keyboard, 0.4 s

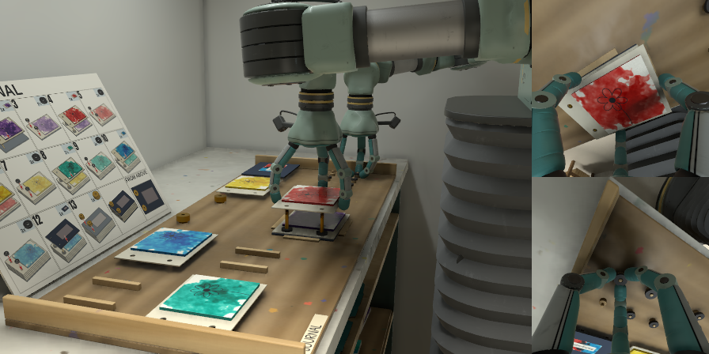R 218 302 1325, 0 100 0, -31 0 -95, 15, tips 0 -16 146, 13 7 145, -14 8 145. L 85 262 972, 0 100 0, 32 0 95, 115, tips 0 64 147, 58 -32 147, -58 -33 147. Base. Camera 325, 0 23 97, 100 0 0

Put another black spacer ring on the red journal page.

R> x15 thumb 0 -1 1 index 3 1 2 middle -2 1 1 L> f4 s1 x15
